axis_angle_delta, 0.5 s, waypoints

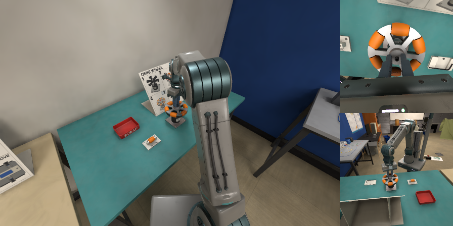R 596 91 146, 1 0 -100, 80 -60 1, 18. Base. Head -2 43. Camera 7 147 622, 73 -2 -68, -3 -100 0

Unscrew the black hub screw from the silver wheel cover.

position: 0.0 0.0 0.0; rotation: -0.01 0.00 1.00 70.9; gripper: 0.0
base: 0.0 0.0 0.0
head: -0.1 0.0
